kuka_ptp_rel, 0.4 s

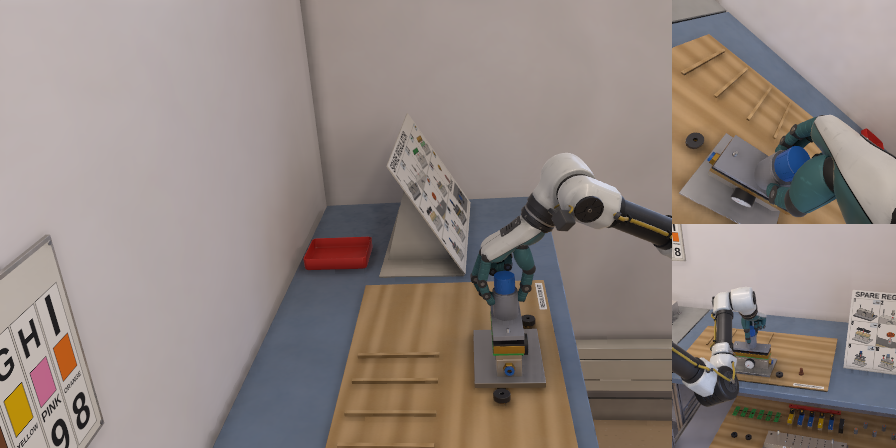R joints 20 29 104 23 -84 14, 520 -385 140, -1 1 -100, 99 -15 -1, 34, tips 15 22 124, 24 72 125, 6 72 125, -10 40 59, -21 40 53. Torso joints 355. Base. Camera 737 746 776, 4 -92 -39, -99 0 -12

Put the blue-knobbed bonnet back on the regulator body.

PTP_REL {A1 0.25, A2 0.04, A3 0.14, A4 -0.16, A5 -0.49, A6 0.51}
GRIP(19.5)
SET_ring({ring_x -0.9, ring_y 0.8, ring_z -0.6})
SET_little({little_x -0.3, little_y 0.9, little_z -1.0})
